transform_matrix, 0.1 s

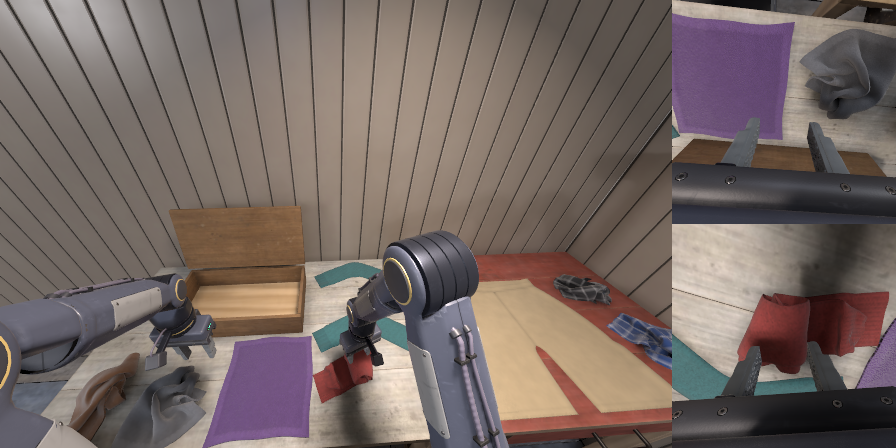R 399 -102 82, 0 0 -100, -35 94 0, 49. L 367 310 221, 0 0 -100, 1 100 0, 50. Base. Camera 61 -6 796, 83 -6 -56, -8 -100 0
right matrix: -0.935 -0.354 0.002 0.399 -0.354 0.935 0.000 -0.102 -0.002 -0.001 -1.000 0.082; gripper: 0.049
left matrix: -1.000 0.007 0.001 0.367 0.007 1.000 0.001 0.310 -0.001 0.001 -1.000 0.221; gripper: 0.050
base: 0.000 0.000 0.000

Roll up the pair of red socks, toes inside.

right matrix: -0.938 -0.346 0.003 0.401 -0.346 0.938 0.017 -0.105 -0.008 0.015 -1.000 0.081; gripper: 0.054
